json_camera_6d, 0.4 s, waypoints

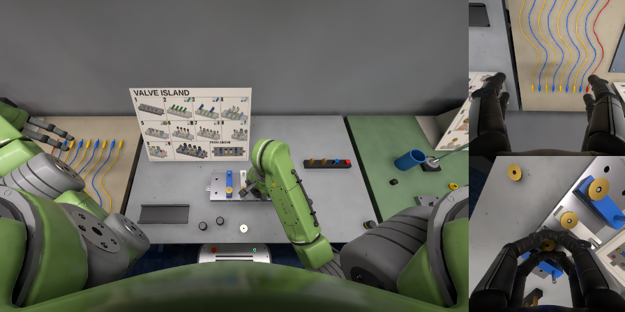R 85 119 682, 0 47 88, -65 -67 35, 0, tips 19 -4 145, 18 5 146, -18 6 147, -18 -2 143. L -574 -40 577, 0 47 88, -100 0 0, 126, tips 18 74 147, 18 -74 147, -18 -74 147, -18 74 147. Base. Head 0 62. Camera 743, 0 -47 -88
{"right": {"position": [0.085, 0.119, 0.682], "rotation": [-0.758, 0.574, -0.309, -0.652, -0.671, 0.353], "gripper": 0.000, "thumb": [0.019, -0.004, 0.145], "index": [0.018, 0.005, 0.146], "middle": [-0.018, 0.006, 0.147], "ring": [-0.018, -0.002, 0.143]}, "left": {"position": [-0.574, -0.040, 0.577], "rotation": [-0.001, 0.883, -0.469, -1.000, -0.002, -0.001], "gripper": 0.126, "thumb": [0.018, 0.074, 0.147], "index": [0.018, -0.074, 0.147], "middle": [-0.018, -0.074, 0.147], "ring": [-0.018, 0.074, 0.147]}, "base": [0.000, 0.000, 0.000], "head": [0.001, 1.082]}

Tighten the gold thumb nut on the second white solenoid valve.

{"right": {"position": [0.085, 0.118, 0.682], "rotation": [-0.996, -0.083, 0.041, 0.093, -0.879, 0.469], "gripper": 0.000, "thumb": [0.018, 0.025, 0.125], "index": [0.018, -0.035, 0.114], "middle": [-0.018, -0.036, 0.113], "ring": [-0.018, 0.032, 0.117]}, "left": {"position": [-0.575, -0.040, 0.576], "rotation": [0.007, 0.882, -0.472, -1.000, 0.006, -0.004], "gripper": 0.126, "thumb": [0.018, 0.074, 0.147], "index": [0.018, -0.074, 0.147], "middle": [-0.018, -0.074, 0.147], "ring": [-0.018, 0.074, 0.147]}, "base": [0.000, 0.000, 0.000], "head": [0.000, 1.081]}
